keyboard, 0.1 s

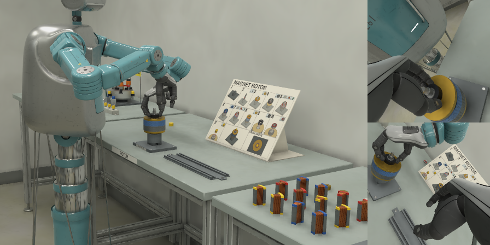R -62 337 1973, 0 100 0, 62 0 78, 29, tips 15 16 124, 15 77 126, 7 43 74. L -119 408 2183, 0 100 1, 100 0 -1, 30, tips 15 -23 124, 20 -68 125, 4 -67 125. Base. Camera 551, 0 20 98, 100 -1 0

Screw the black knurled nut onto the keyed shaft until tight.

L> r1 x15 thumb -1 7 4 index 0 -5 2 middle 0 -2 1
